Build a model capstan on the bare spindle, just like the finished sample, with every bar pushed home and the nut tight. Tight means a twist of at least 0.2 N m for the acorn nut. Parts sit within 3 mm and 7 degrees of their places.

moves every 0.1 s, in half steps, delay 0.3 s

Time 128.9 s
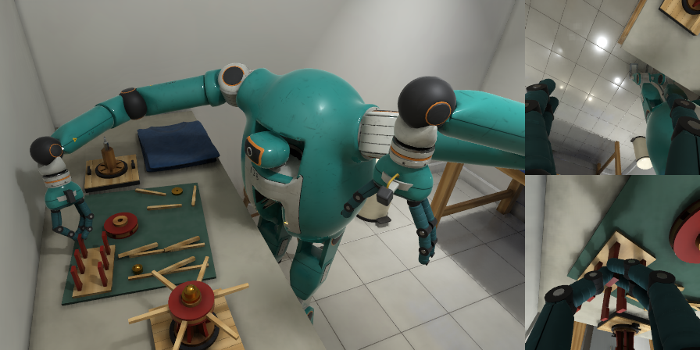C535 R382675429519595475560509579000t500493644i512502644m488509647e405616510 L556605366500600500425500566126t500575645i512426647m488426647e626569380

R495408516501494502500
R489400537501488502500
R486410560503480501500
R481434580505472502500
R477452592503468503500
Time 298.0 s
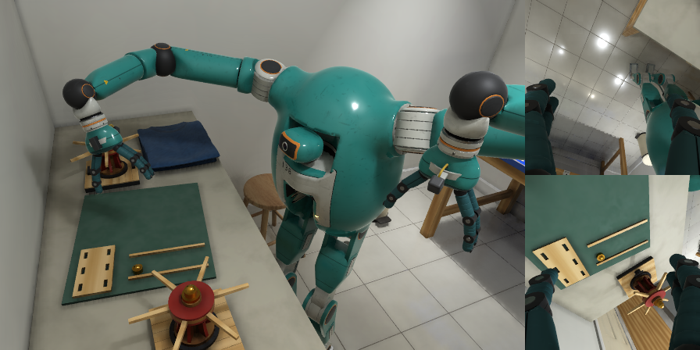C535 R414641443534592480594466507126t500425645i512574647m488574647e427585522 L577605374500600500426500567126t500575645i512426647m488426647e648570387

R524478458505470520500e518464447
R519482464506474519500e517468452
R515478470505476520500e518468460
R514482474505478515500e520472466
R512480479505482513500e518474471
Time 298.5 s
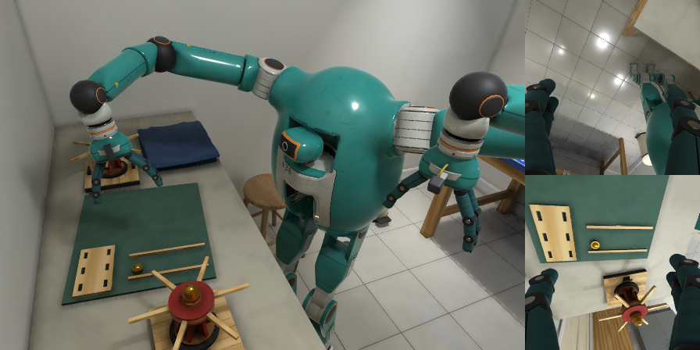C535 R422636429520598494591484537126t500425645i512574647m488574647e431576504 L577605374500600500426500567126t500575645i512426647m488426647e648570387

R509484482505486513500e516480478
R506490487503490509500e511486483
R505488490501492508500e509486490
R502494495e506492492
R501498497501498502500
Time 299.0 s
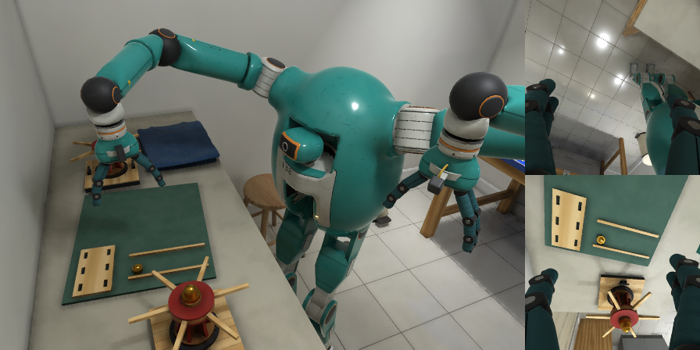C535 R425631423506600501584495554126t500425645i512574647m488574647e436569495 L577605374500600500426500567126t500575645i512426647m488426647e648570387

hold
hold
hold
hold
R493540492t500509500i500491500m500491500
